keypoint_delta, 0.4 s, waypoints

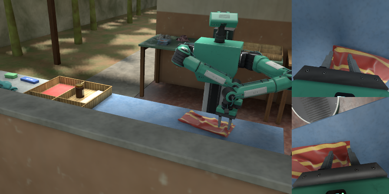R 558 836 1581, 0 100 1, 87 0 -49, 45. L 484 836 1446, 0 100 1, -88 -1 48, 45. Base. Camera 903, 1 41 91, 100 -2 0

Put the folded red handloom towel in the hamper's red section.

R507542499496498503494501500 L498543504501500502499500497 B500500500
